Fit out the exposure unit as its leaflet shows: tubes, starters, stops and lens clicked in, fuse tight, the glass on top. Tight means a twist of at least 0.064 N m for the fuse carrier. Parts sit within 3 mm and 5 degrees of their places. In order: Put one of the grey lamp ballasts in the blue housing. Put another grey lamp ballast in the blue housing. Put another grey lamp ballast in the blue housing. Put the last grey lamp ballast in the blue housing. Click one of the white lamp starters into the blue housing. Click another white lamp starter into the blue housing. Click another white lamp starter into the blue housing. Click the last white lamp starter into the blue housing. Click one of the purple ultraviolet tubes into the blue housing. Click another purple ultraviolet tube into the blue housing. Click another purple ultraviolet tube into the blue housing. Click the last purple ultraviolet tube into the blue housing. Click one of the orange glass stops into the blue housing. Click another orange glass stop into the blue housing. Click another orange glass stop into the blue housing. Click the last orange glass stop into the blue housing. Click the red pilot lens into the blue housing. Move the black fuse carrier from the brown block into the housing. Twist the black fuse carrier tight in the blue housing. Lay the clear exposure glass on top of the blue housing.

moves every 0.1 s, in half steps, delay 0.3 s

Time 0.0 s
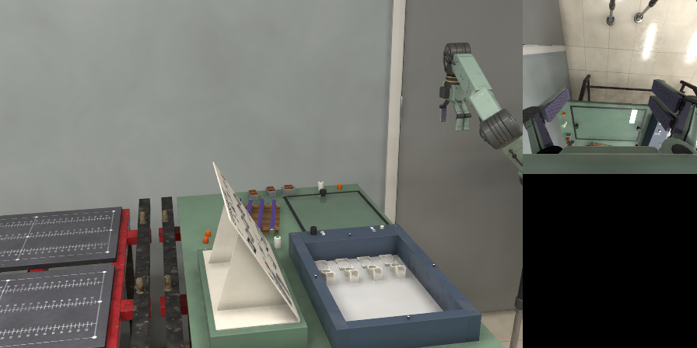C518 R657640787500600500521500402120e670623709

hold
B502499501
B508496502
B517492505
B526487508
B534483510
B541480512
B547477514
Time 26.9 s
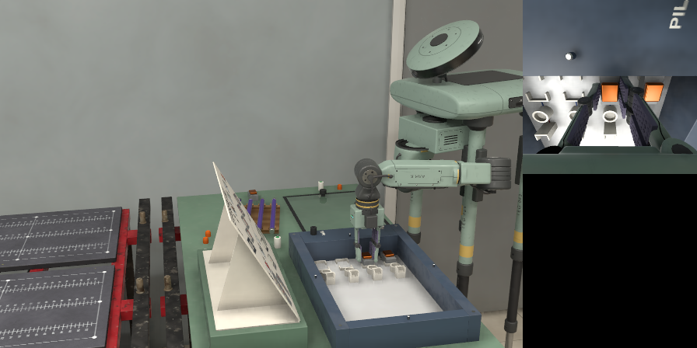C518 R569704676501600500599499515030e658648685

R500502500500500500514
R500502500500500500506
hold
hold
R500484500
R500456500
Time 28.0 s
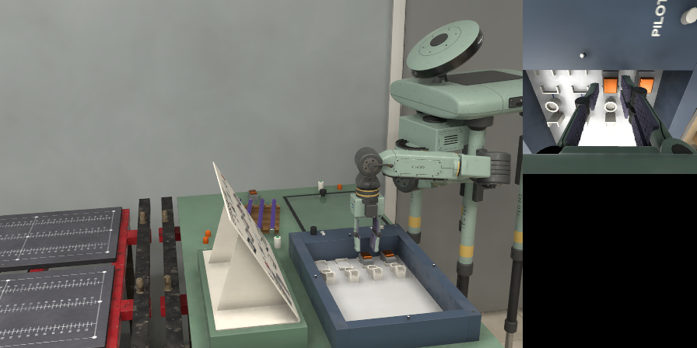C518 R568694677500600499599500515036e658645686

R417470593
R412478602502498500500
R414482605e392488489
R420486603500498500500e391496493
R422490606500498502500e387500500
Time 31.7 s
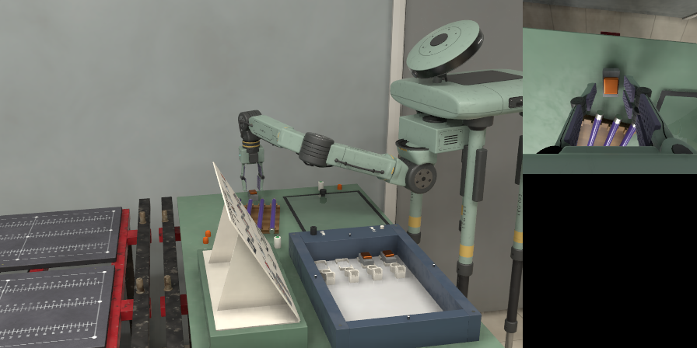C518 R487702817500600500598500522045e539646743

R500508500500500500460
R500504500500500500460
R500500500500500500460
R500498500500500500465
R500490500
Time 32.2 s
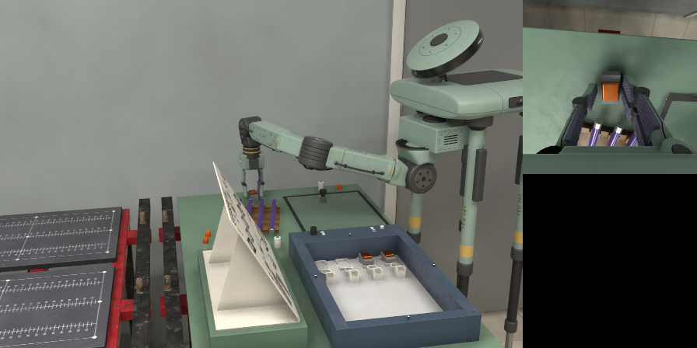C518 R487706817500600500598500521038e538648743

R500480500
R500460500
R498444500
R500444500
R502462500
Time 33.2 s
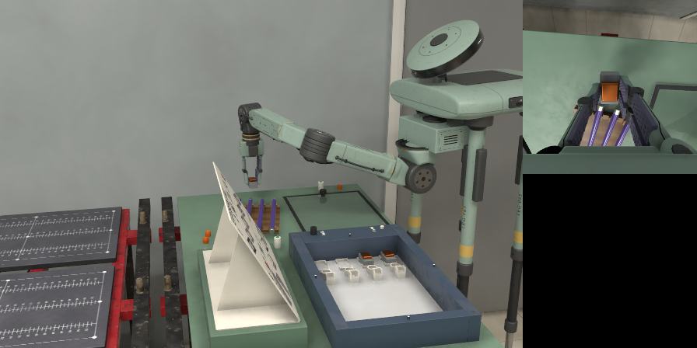C518 R487693817500600500598500521030e540642745

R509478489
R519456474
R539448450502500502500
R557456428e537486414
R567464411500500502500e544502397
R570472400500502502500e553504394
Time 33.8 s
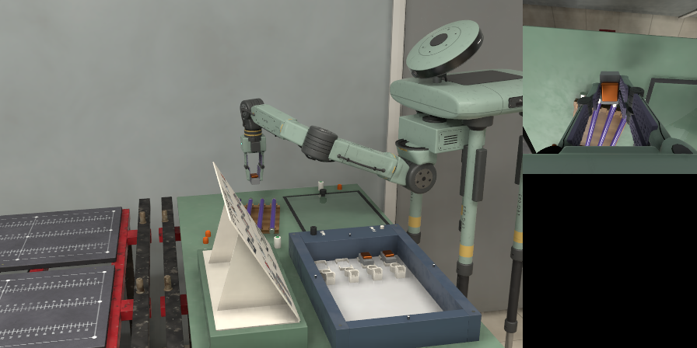C518 R491686812499600500598501521030e543638738

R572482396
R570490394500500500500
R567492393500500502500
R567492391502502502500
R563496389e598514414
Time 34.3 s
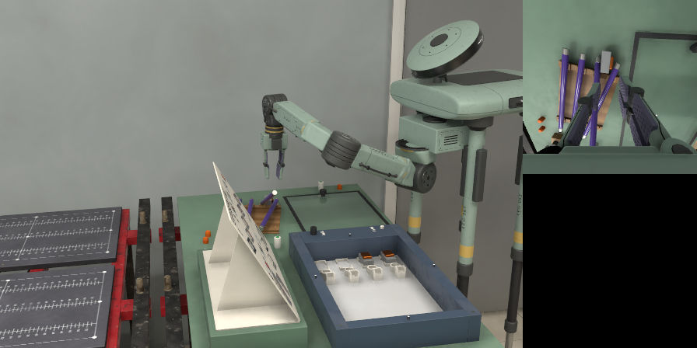C518 R508680789496600501598504520028e555638716

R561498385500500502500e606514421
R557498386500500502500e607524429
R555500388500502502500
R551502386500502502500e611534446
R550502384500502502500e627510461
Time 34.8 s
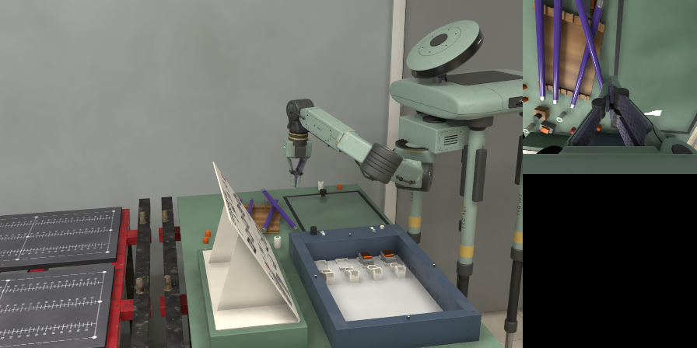C518 R524678759492600503598507520000e580641691

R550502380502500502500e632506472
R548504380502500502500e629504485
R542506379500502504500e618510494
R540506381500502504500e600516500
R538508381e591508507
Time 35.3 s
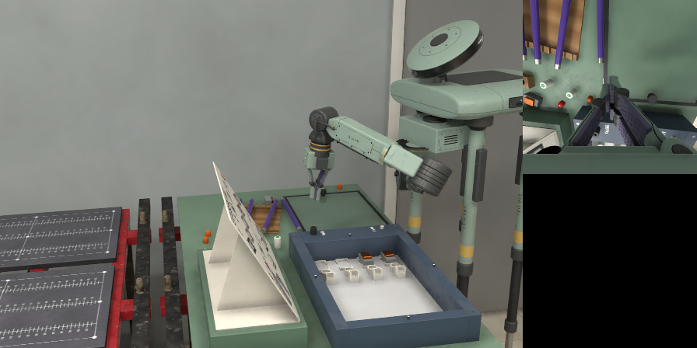C518 R539679726488599505598510519000e619647678

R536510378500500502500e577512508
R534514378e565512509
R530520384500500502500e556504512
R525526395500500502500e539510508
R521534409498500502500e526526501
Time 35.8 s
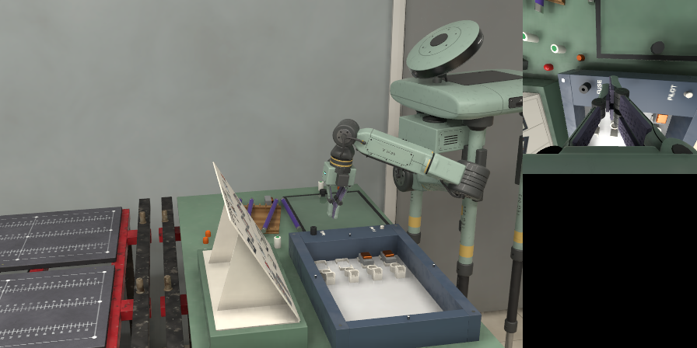C518 R549681693486599506598513518000e642651679

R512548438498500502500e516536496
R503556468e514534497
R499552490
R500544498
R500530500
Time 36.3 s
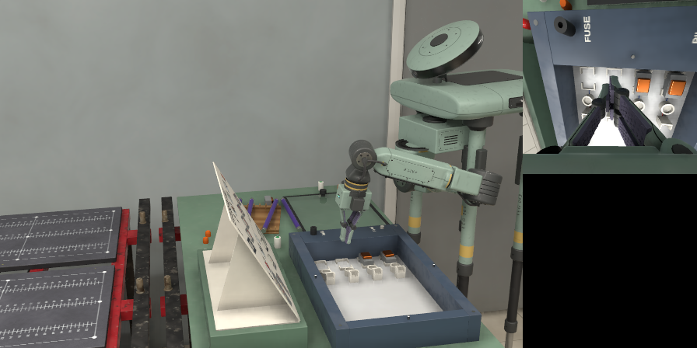C518 R554692673484598507597515517000e649658679

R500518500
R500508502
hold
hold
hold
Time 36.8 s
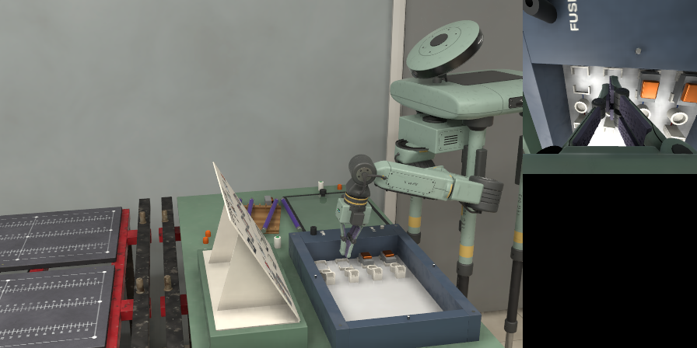C518 R554699673484598506597515517000e650661679

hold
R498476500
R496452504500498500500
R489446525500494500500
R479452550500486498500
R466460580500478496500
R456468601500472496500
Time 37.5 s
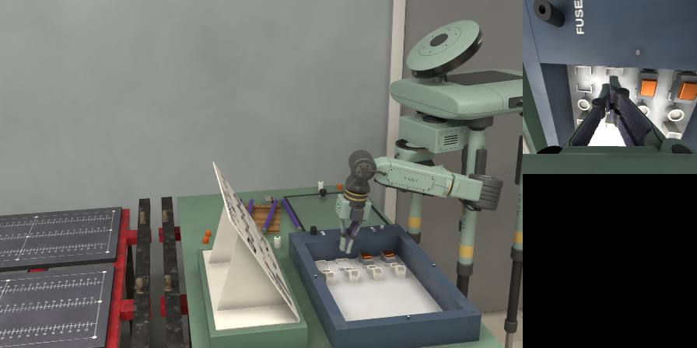C518 R553692674484598506597515519000e649657679

R453478609500468496500
R451484614500464496500
R450490616500460496500e420454504
R449492614502458496540e405476500
R448496616504456496540e387494500
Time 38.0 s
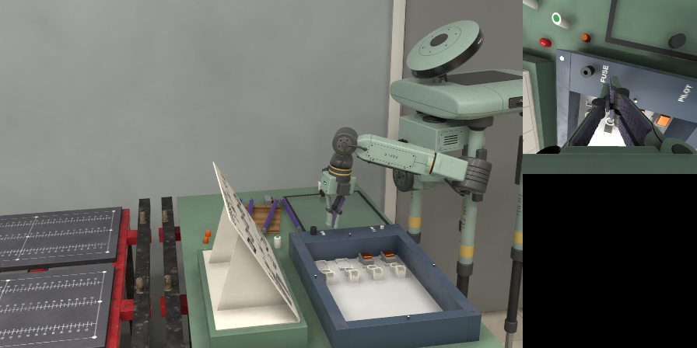C518 R544684695486599502592512538000e640646680

R448498616502454496540e382490510
R450498616502452496540e375492519
R450496618504452496540e372498527
R450498616504454496540e379494539
R450500616504454496532e382496548
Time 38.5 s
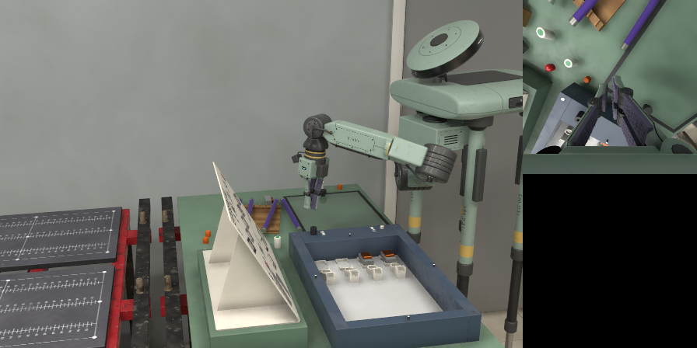C518 R531682725490600497571509570011e613638682

R451502614504454498500e391496555
R450504618504454498500e394496565
R450506616504458498500e398508569
R450508618504462498500e405508576
R451512614504466500500e422498580
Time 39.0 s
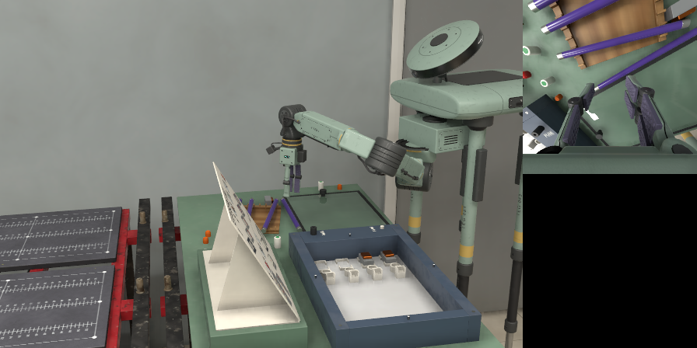C518 R516682760497600497532504595059e575636697

R453514609504468500500e430500582
R457522595504474502500e435524569
R465532572504482502500e447536552
R480538540502490502500e469530527
R490538519502494502500
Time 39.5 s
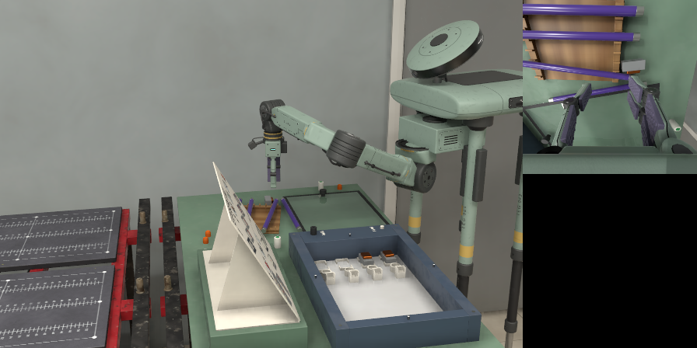C518 R505684787500600499502501600060e556636715

R496528502
R500518500
R500508500
R500504500
hold
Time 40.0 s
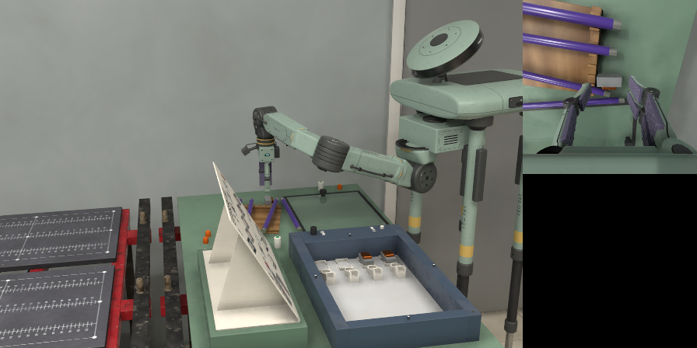C518 R500693798500600500492500600060e548643722

R500500498
hold
hold
hold
R502508500
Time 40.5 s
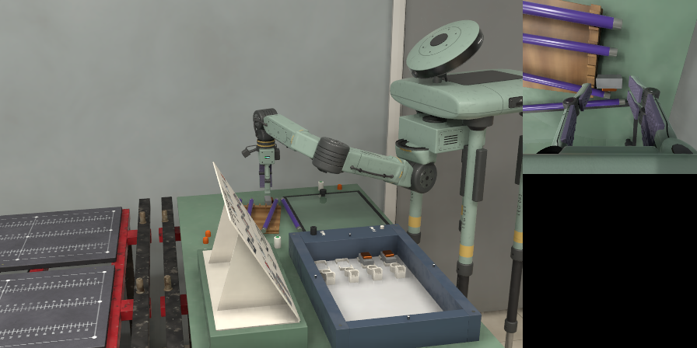C518 R500694798500600500492500600060e548644722

R504518498
R504526498
R502528500500498500500
R502526500
R500524500
R500516500
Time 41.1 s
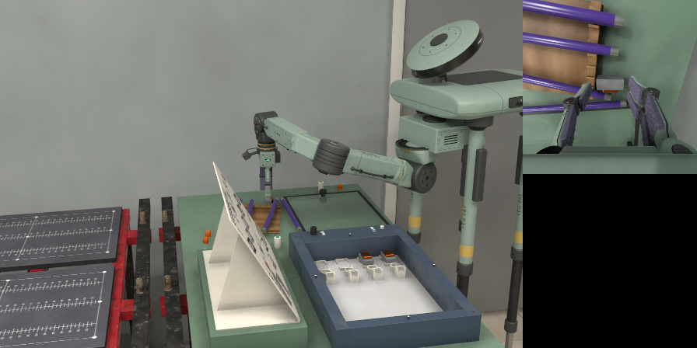C518 R500697798499600500492499600060e548645721

R500512500500500500460
R500506498500500500460
R500504498500500500460
R500502500500500500460
R500500500500500498490
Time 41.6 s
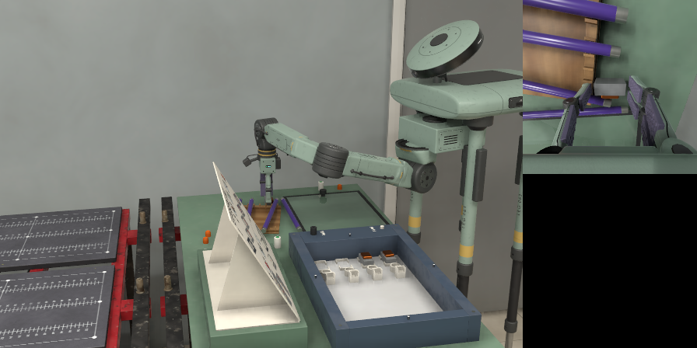C518 R500703798499600500491500600057e548647720

R498498502500500498490
R498492502500500500490
R498482504
R496472504
R496466504
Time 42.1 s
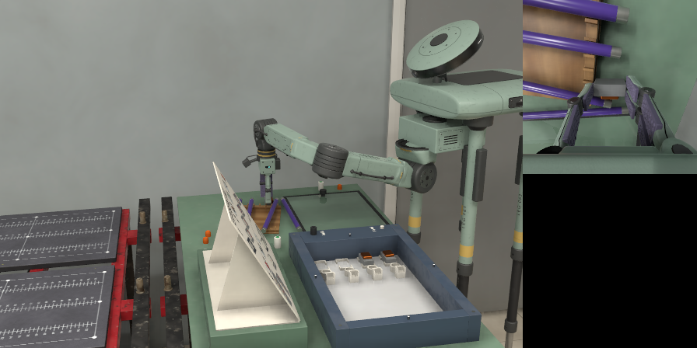C518 R500703798500600500491500600052e547647721

R499462506
R503470506
R500480504
hold
R500496500
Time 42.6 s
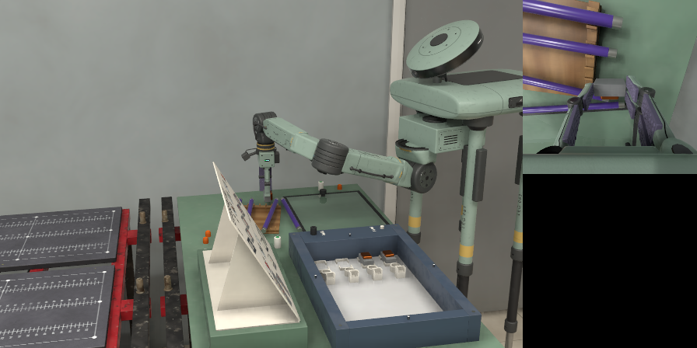C518 R500696799500600501491499600052e548644722

hold
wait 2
R496498504500496500500
R493498511500488500500
R486498524500472500500
R477500534500456500500
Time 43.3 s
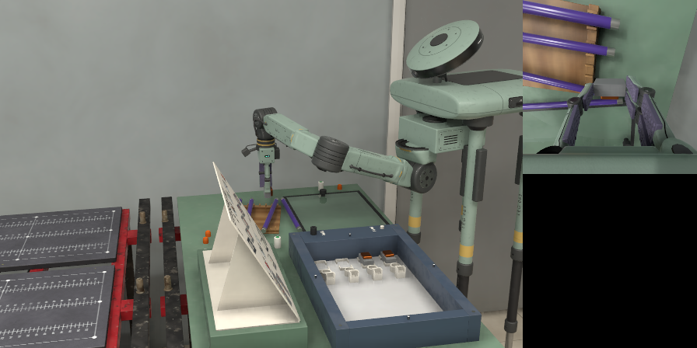C518 R500694799500600500491500600051e548643723

R472502545500440500500
R469504551500430500500
R469512551500430502500
R469520549500430502500
R476526537500442502500
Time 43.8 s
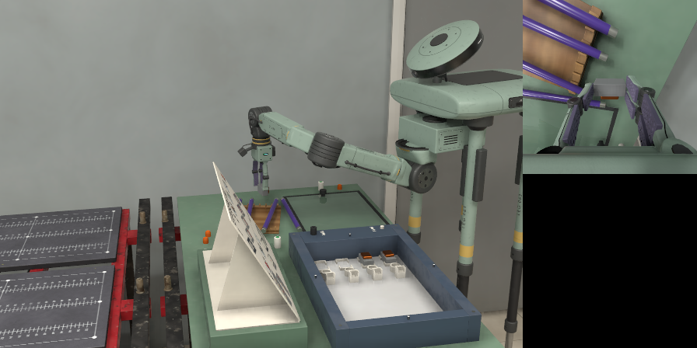C518 R495694808500600500455500589051e544641734

R483528526500456500500
R491528515500474500500
R497522508500488502500
R500512502
R500506500500500500514
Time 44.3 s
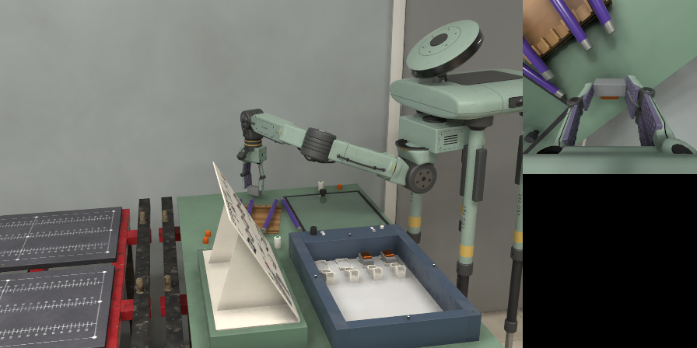C518 R488700817500600500417500557051e540641744

hold
R500502500
hold
hold
hold
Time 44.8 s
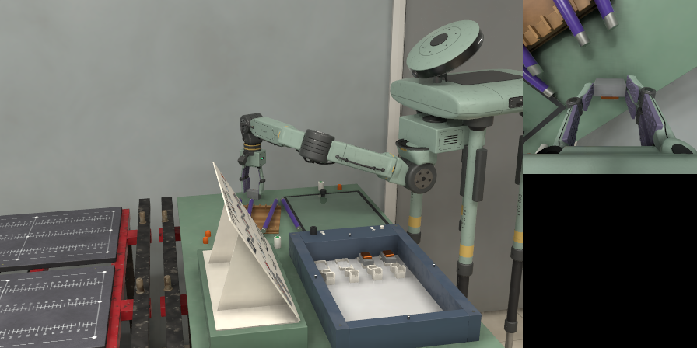C518 R488703818500600500415500552056e540643744

R500498500
R500492500
R500486500
R500480502500504500500
R500476502500510500500
R500478500500528500500
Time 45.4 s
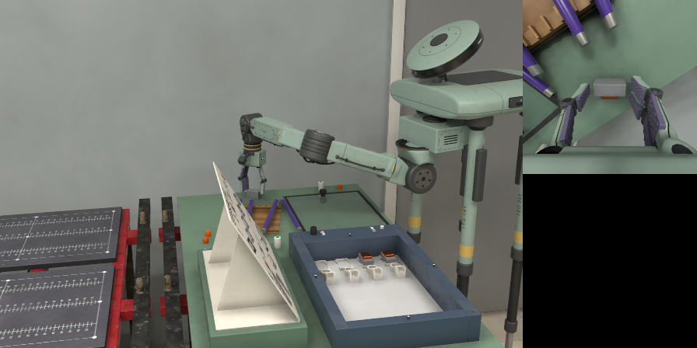C518 R488703818500600500415500552066e540643744

R500484500500548500500
R500492502500574500500
R502498502500594500500
R502502502500606500500
R502500502500614500500
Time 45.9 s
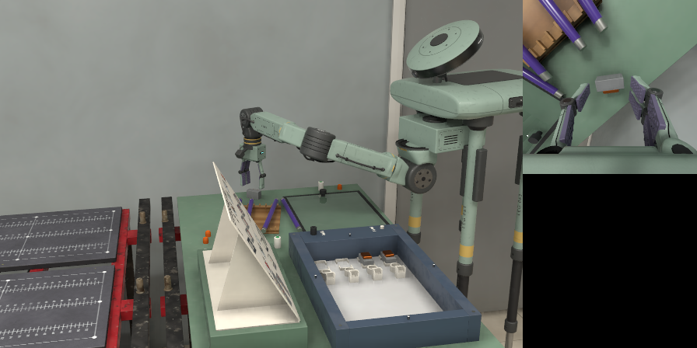C518 R488697819499600500427500568066e540641745

R502500502500620500500
R500500504500618500500
R500502504500620500500
R502502502500618500500
R502500502500618500500
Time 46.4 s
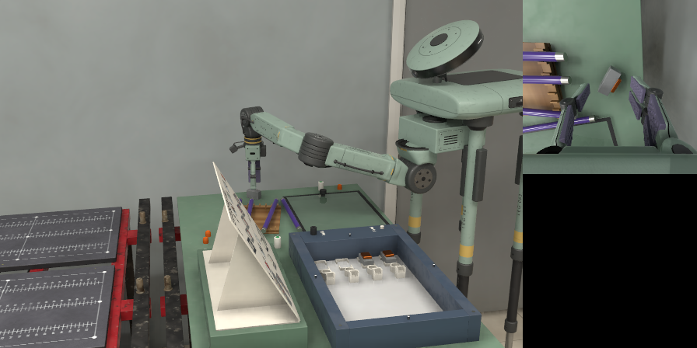C518 R488697819500600501516499599066e538646744

R502500502500618500500
R500500504500616500500
R500500504500612500500
R500500502500596500500
R500500500500576502500
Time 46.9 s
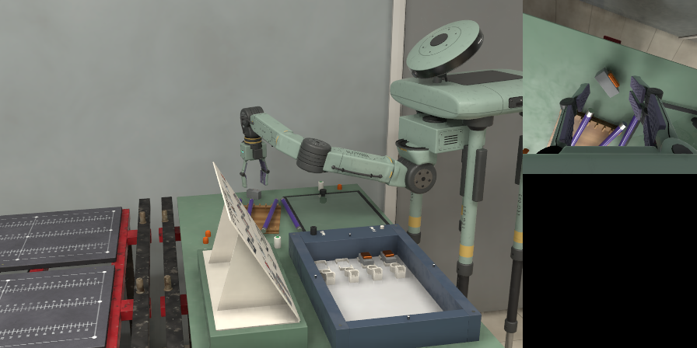C518 R489697820500600500598499521066e537652745

R500500500500554500500
R502500500500532500500
R500500500500514500500
R500500500
hold
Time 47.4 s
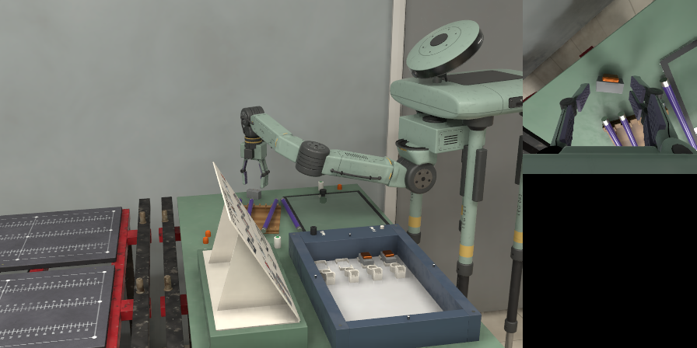C518 R489697820500600500589500454066e536653745

hold
hold
R500508500
R500516500
R500526500e496518498
R498530500e497522494
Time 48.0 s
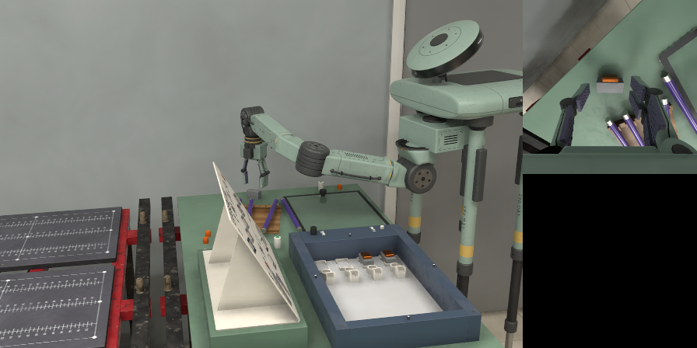C518 R489698821500600500585500448066e536654745

R498530500
R500528500
R500520500
R500514500500500500460
R500508500500500500460
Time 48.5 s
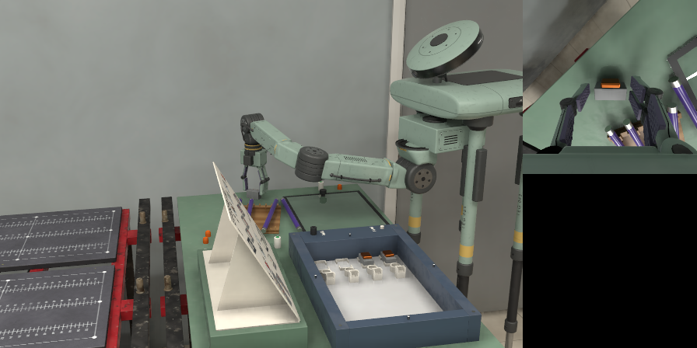C518 R489704821500600500586500448066e535657745

R500504500500500500460
R500502500500500500460
R500500500500500500460
R500494500500500500490
R500484500500500500490
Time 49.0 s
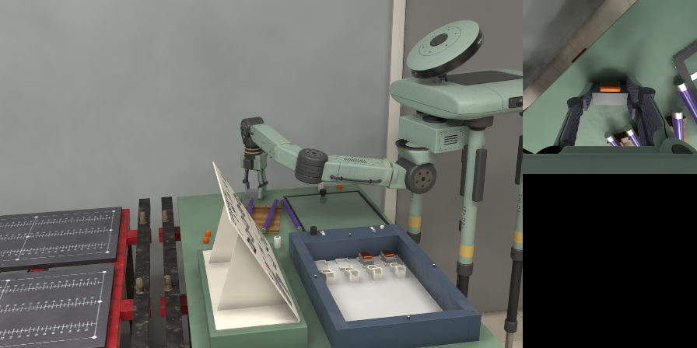C518 R489707821500600500586500448052e535659744

R500470500500500500490
R500460500
R500456500
R500458500
R500466500
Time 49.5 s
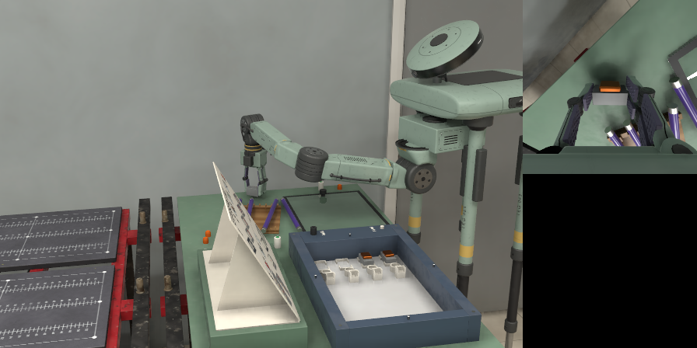C518 R489703820501600500586500448051e535658744

R500478500
R500488500
hold
hold
hold
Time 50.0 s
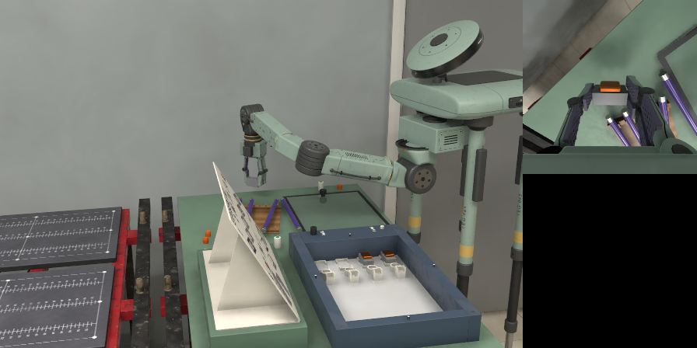C518 R489695820500600500586500448051e536653746

hold
R492498501516466494500
R484498500531432489500
R480502498541418490500
R482504500544416496500
R486508499542416502500
R488508499541418508500e533540410
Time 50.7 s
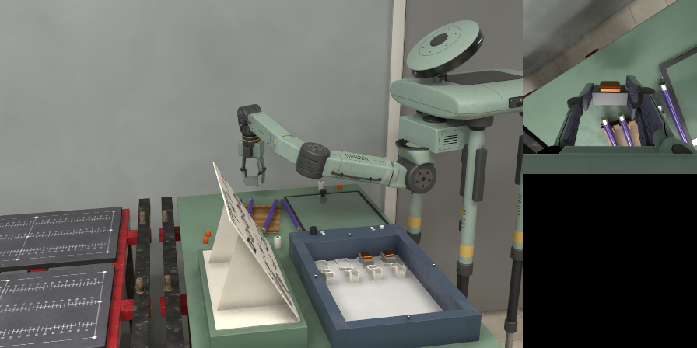C518 R487695821503599511596500470051e536655742

R488510499540416514500e539536412
R488510499538416520500e539522426
R492510499535418525500e533506446
R494510499529420529500e519504470
R496510498522422534500e498502502
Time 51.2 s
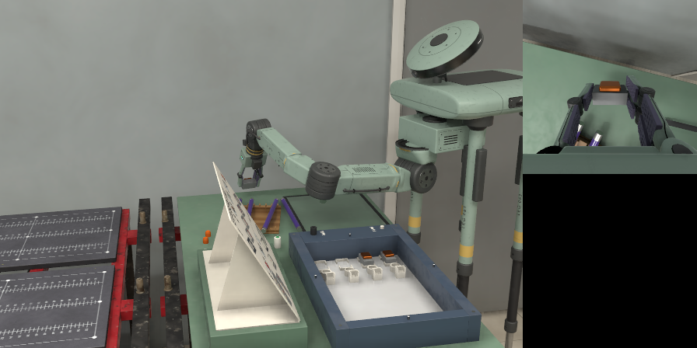C518 R483697821478588542589501545051e543665721

R496510498518422536500
R494512497512420539500
R495512494506418542500
R498516496502424540500e447486626
R500518498498432536500e458456635
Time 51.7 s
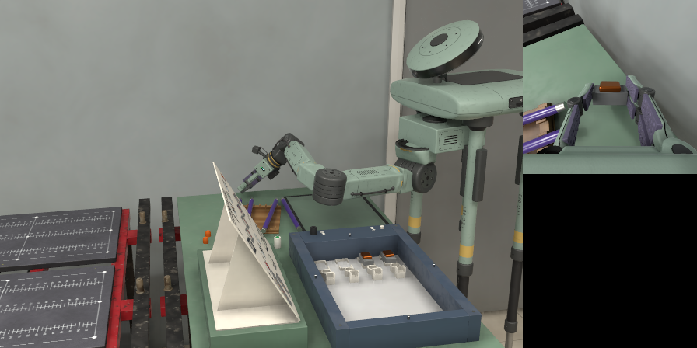C518 R481701820425562521528500596051e543667721

R500516498494456525500e476454601
R502514498497480512500e491472551
R502510498
hold
hold
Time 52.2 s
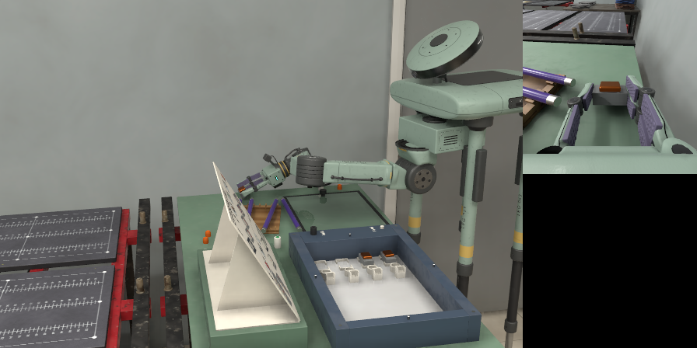C518 R480706819411538476474500596051e534661746

R500502500498500498515e500490504
R500500500e502478504
R504496502e504472504
R508488503e505472506
R515476505e507460509
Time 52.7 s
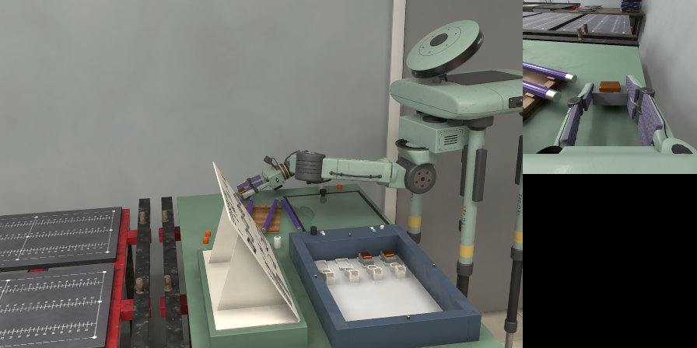C518 R480706819411537475473500596052e534660747

R519470506e509450513
R521470508e509458509
R519474506e506476503
R510484503
R502496500500500500500
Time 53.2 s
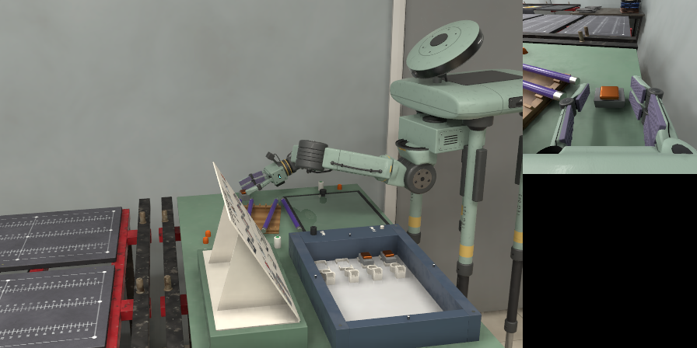C518 R483702820411537475473500596066e536650749

hold
hold
R498492502504530476478
R498484504505560451500e540494359
R500478500502574443500e547518348
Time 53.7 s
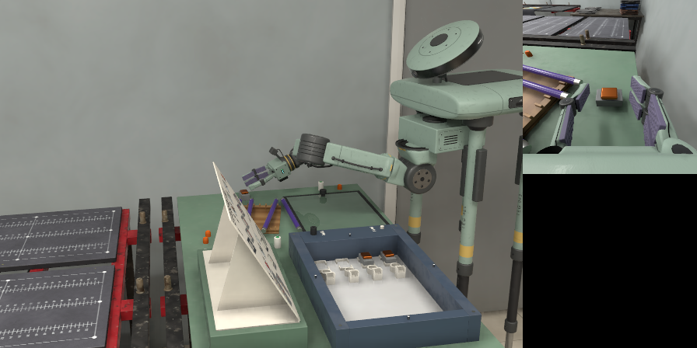C518 R485699820411537475473500596066e537647750

R498482502496576442500e542526383
R494484503488578445500e531518428
R494484501483576449500e509516475
R492488499475574450500e486516518
R490492497469576453500
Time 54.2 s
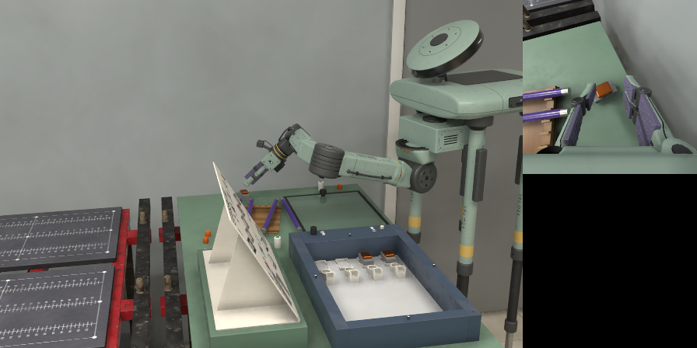C518 R485695821434573517527502596044e545648724

R487498495461578458500
R485500493456576464500
R485506493457566474500
R487516493462552484500e480484595
R489520495475530493500
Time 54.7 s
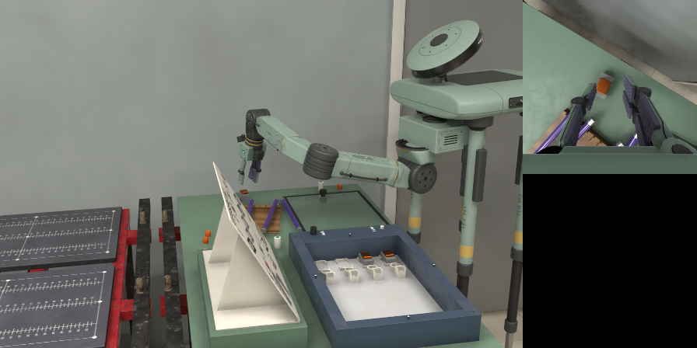C518 R482693820486597520583500556044e541651731

R496518496490512499500
R500514496
hold
hold
hold
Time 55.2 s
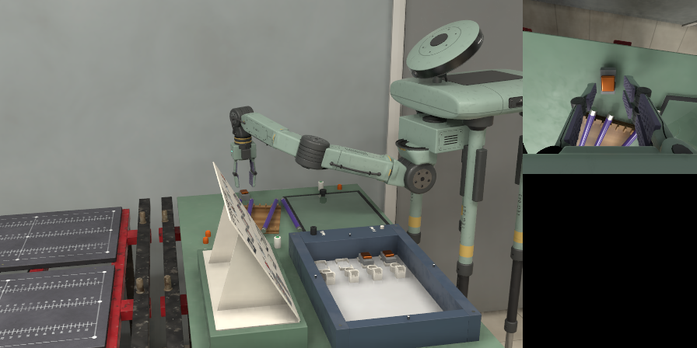C518 R480697819501600500596499526044e536649750

hold
R498514500
R496526500500502500500
R496534500
R496532500
R498524500
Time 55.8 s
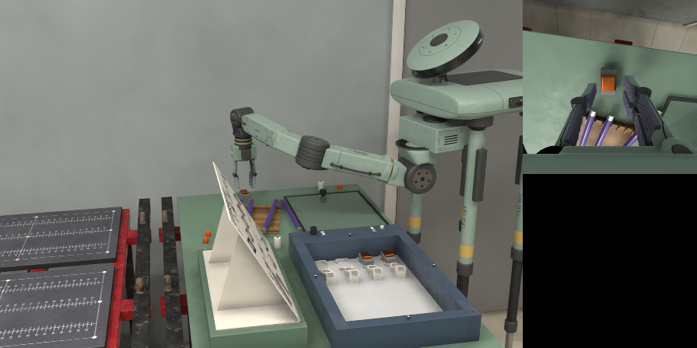C518 R480698819500600500596500527044e536650749

R498516500500500500460
R500508500500500500460
R500504500500500500460
R500500500500500500460
R500498500
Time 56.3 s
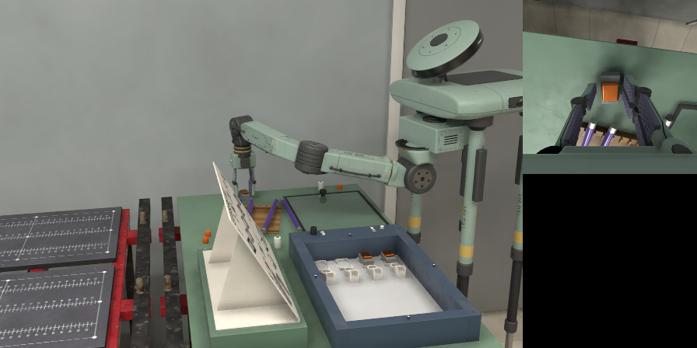C518 R479705819500600500597500526044e535653749

R500490500
R500480500
R500460500
R500444500
R500446500
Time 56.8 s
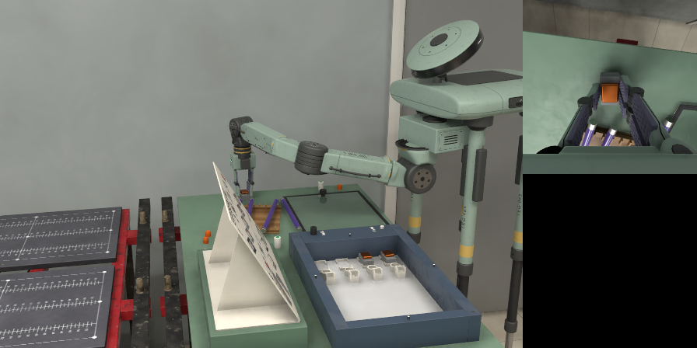C518 R479706819500600500597500526030e535653749

R500460500
R500480500
hold
hold
hold
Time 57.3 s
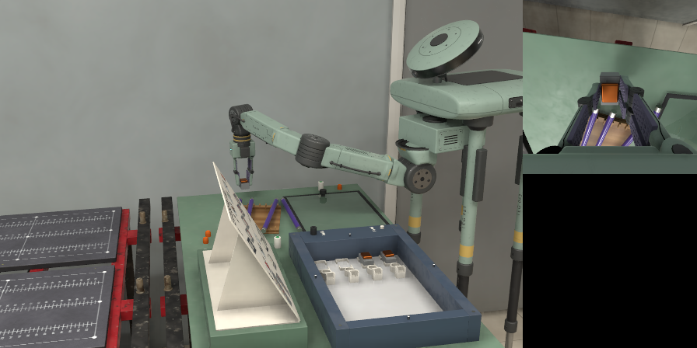C518 R479694819500600500597500526030e537648751

hold
R509478489500500502500
R521456474
R541446448500502502500
R559454426
R571464408500502502500
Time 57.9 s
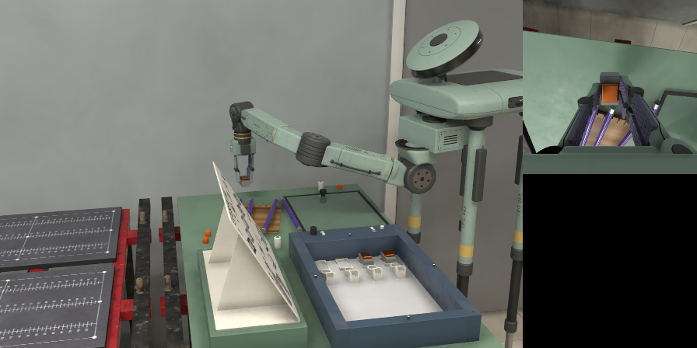C518 R480691817499600500597501526030e537647750

R578472401
R578480398502502500500
R576486394502502502500
R572490394
R571492392500502502500
